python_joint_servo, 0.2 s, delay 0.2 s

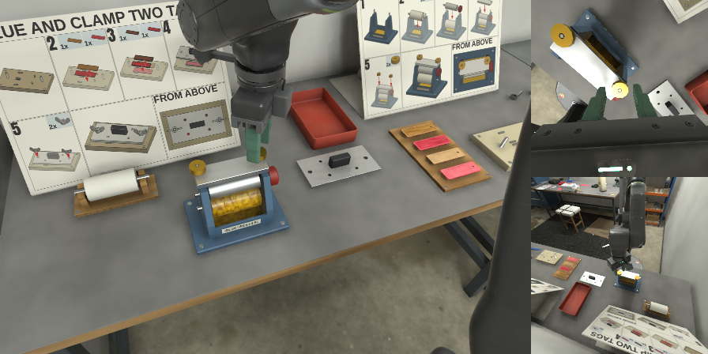R joints 6 34 86 1 59 144, 544 -107 142, 0 0 -100, 50 -86 0, 40. Torso joints 482. Base. Camera 210 187 535, 50 -47 -72, -66 -75 2
arm.servo_j([0.100, 0.600, 1.508, 0.009, 1.026, 2.511])
arm.gripper.move(0.040)
torso.move(0.482)
base.move(0.000, 0.000, 0.000)

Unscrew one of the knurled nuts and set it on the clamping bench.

arm.servo_j([0.100, 0.618, 1.526, 0.009, 0.989, 2.510])
arm.gripper.move(0.041)
